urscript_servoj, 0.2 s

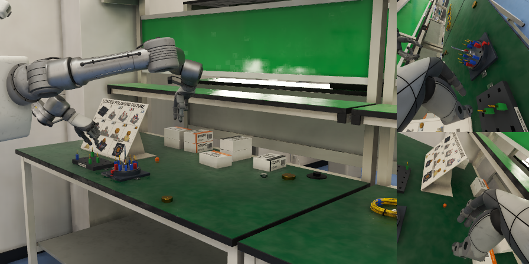R joints 80 85 -81 97 118 -46 -19, 661 -396 242, -5 8 -100, 75 66 2, 40, tips 14 23 134, 26 79 135, 7 79 135, -11 43 71. L joints 83 49 -110 122 2 -27 49, 548 -15 116, 50 -9 -86, 3 100 -9, 11, tips 15 -32 134, 17 -70 135, 7 -47 80, -11 -43 71. Torso joints 676. Base. Camera -944 -1373 515, 86 47 -18, 48 -88 0
servoj([1.3912, 1.4765, -1.4142, 1.7001, 2.0591, -0.8005, -0.3363]) # right
rq_move(157) # right
set_thumb([0.014, 0.023, 0.134]) # right
set_index([0.026, 0.079, 0.135]) # right
set_middle([0.007, 0.079, 0.135]) # right
set_ring([-0.011, 0.043, 0.071]) # right
servoj([1.4524, 0.8562, -1.9263, 2.1248, 0.0266, -0.4768, 0.8550]) # left
rq_move(229) # left
set_thumb([0.015, -0.032, 0.134]) # left
set_index([0.017, -0.070, 0.135]) # left
set_middle([0.007, -0.047, 0.080]) # left
set_ring([-0.011, -0.043, 0.071]) # left
set_torso([0.676])
set_base([0.000, 0.000, 0.0000])

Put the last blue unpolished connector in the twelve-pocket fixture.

servoj([1.3893, 1.4754, -1.4150, 1.6991, 2.0586, -0.7989, -0.3378]) # right
rq_move(156) # right
set_thumb([0.014, 0.022, 0.133]) # right
set_middle([0.007, 0.078, 0.135]) # right
servoj([1.4095, 0.9862, -1.9384, 2.0649, -0.0224, -0.2336, 0.7563]) # left
rq_move(230) # left
set_thumb([0.016, -0.032, 0.134]) # left
set_index([0.016, -0.070, 0.135]) # left
set_middle([0.006, -0.047, 0.080]) # left
set_ring([-0.011, -0.044, 0.070]) # left
set_base([0.000, 0.000, 0.0002])
